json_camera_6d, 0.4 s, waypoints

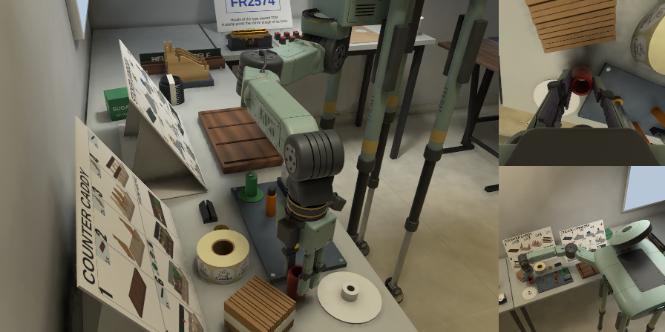R 87 189 732, -2 84 55, -61 -44 65, 36. Base. Camera 612, 2 -84 -55
{"arm": {"position": [0.087, 0.189, 0.732], "rotation": [-0.790, 0.324, -0.520, -0.613, -0.443, 0.655], "gripper": 0.036}, "base": [0.000, 0.000, 0.000]}

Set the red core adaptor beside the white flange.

{"arm": {"position": [0.088, 0.198, 0.738], "rotation": [-0.790, 0.325, -0.520, -0.613, -0.442, 0.655], "gripper": 0.026}, "base": [0.000, 0.000, 0.000]}
